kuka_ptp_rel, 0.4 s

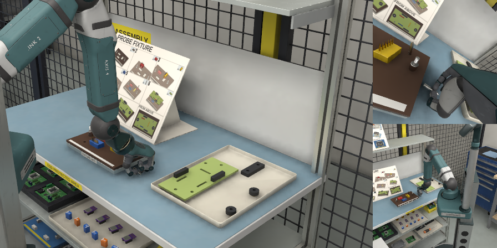R joints 50 47 131 -36 12, 363 -322 846, 11 7 -99, 51 -86 0, 0, tips 18 36 106, 19 54 107, 7 44 68. Torso joints 718. Base. Camera -906 -447 1608, 91 -1 -42, 0 -100 1

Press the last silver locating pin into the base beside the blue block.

PTP_REL {A1 0.48, A2 1.08, A3 1.17, A4 -4.17, A5 10.23}
GRIP(0.2)
